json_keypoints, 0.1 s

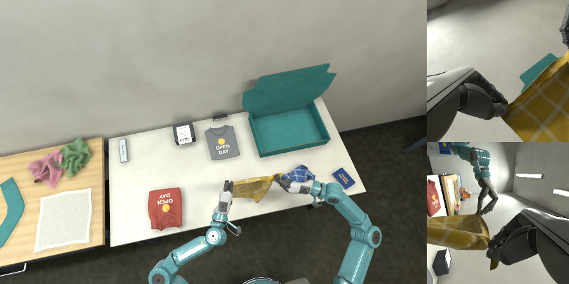R 662 -119 296, 73 50 -46, -17 80 58, 0, tips 15 36 125, 21 50 125, 5 48 125. L 677 93 298, 79 -32 -53, -49 20 -85, 0, tips 16 -39 126, 21 -50 126, 4 -47 126. Base. Camera 399 162 1344, 43 -3 -90, -18 -98 -5
{"right": {"points": [574.3, -179.0, 351.9, 663.9, -127.2, 290.3, 660.5, -111.3, 302.0], "thumb": [15.5, 36.4, 124.9], "index": [21.5, 49.7, 125.5], "middle": [4.5, 47.7, 125.5]}, "left": {"points": [582.3, 131.2, 360.9, 671.8, 94.9, 289.1, 681.6, 90.9, 306.1], "thumb": [15.7, -38.7, 125.5], "index": [21.5, -50.2, 125.6], "middle": [3.7, -47.5, 125.9]}, "base": [0.0, 0.0, 0.000]}

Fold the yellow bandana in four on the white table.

{"right": {"points": [574.3, -180.2, 352.2, 664.0, -128.8, 290.5, 660.5, -112.6, 302.3], "thumb": [16.3, 48.1, 121.3], "index": [20.4, 42.2, 122.9], "middle": [4.7, 43.6, 123.3]}, "left": {"points": [582.9, 132.0, 361.1, 672.0, 95.7, 288.6, 682.0, 91.8, 305.7], "thumb": [16.1, -50.9, 121.7], "index": [20.4, -43.0, 123.0], "middle": [4.0, -44.3, 124.6]}}
